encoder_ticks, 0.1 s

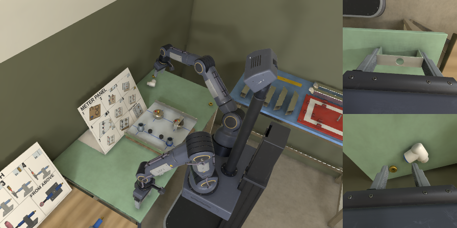R joints 4 50 -24 49 -1 61 -4, 663 -417 88, 25 -10 -96, 27 96 -3, 50. L joints 46 4 9 129 -28 38 -18, 264 387 21, 0 0 -100, 4 100 0, 85. Torso joints 480. Base. Camera -79 997 1296, 28 -65 -70, -87 -48 10
2099,2622,1771,2602,2036,2744,2006,50,2568,2097,2153,3515,1728,2476,1844,85,480,0,0,2048

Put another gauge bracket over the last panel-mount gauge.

2164,2694,1793,2484,2064,2727,1990,50,2568,2097,2153,3515,1727,2476,1845,75,480,0,0,2048
